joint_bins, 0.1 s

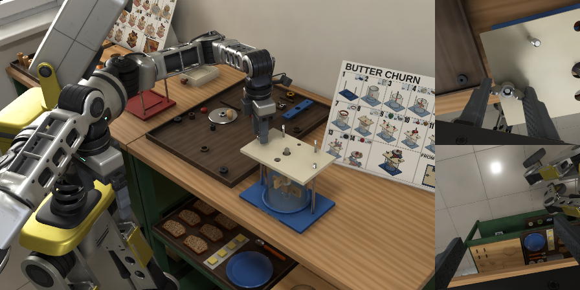R joints 117 57 -71 131 -49 110 -162, 249 -198 332, 0 0 -100, -91 41 0, 110. L joints 79 62 -67 111 90 -104 -94, 407 281 186, 0 0 -100, 62 -79 0, 39. Torso joints 442. Base. Camera 756 -806 970, -33 75 -58, 93 35 -7

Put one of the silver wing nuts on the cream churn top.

128 128 128 128 128 128 128 255 127 128 129 128 128 128 98 76 128 128 128 128
